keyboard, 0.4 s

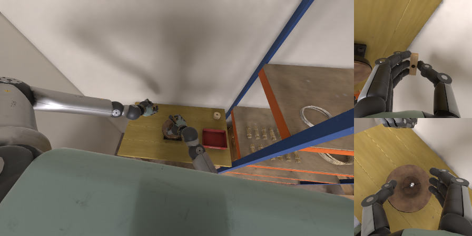R -26 669 346, -36 71 61, 69 -24 68, 71, tips 0 -45 145, 23 43 147, 0 43 147, -23 43 147. L -165 655 474, 23 71 67, -45 -53 72, 11, tips 0 16 145, 23 -12 147, 0 -12 147, -23 -13 147. Base. Camera 810, 0 86 50, 100 0 0

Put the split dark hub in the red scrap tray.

R> a2 f30 w6 x30 thumb 0 10 0 index 0 -10 0 middle 0 -10 0 ring 0 -10 0 L> x11 index 0 1 0 ring 0 1 -1
